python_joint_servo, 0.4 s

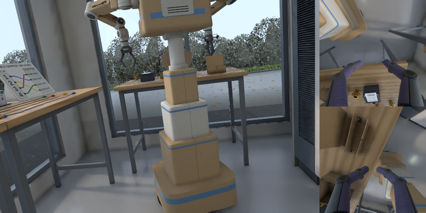R joints 98 60 -124 122 -65 -10 -32, 284 -368 992, 0 0 -100, -100 -1 0, 17, tips 0 -17 146, 0 16 146. L joints 95 48 -123 126 -58 -20 47, 306 286 987, 13 -6 -99, 42 91 0, 50, tips 0 34 146, 0 -33 147. Torso joints 663. Base. Camera -1473 458 1004, 96 -20 -20, -22 -97 -13
right.servo_j([1.715, 1.041, -2.158, 2.121, -1.131, -0.177, -0.557])
right.gripper.move(0.017)
right.move_thumb(0.000, -0.017, 0.146)
right.move_index(0.000, 0.016, 0.146)
left.servo_j([1.660, 0.838, -2.143, 2.199, -1.017, -0.349, 0.823])
left.gripper.move(0.050)
left.move_thumb(0.000, 0.034, 0.146)
left.move_index(0.000, -0.033, 0.147)
torso.move(0.663)
base.move(0.000, 0.000, 0.000)

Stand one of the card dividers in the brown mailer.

right.gripper.move(0.018)
right.move_thumb(0.000, -0.018, 0.146)
right.move_index(0.000, 0.017, 0.146)
left.servo_j([1.661, 0.837, -2.143, 2.198, -1.018, -0.348, 0.824])
left.gripper.move(0.051)
left.move_index(0.000, -0.034, 0.146)
base.move(0.057, 0.018, -0.118)
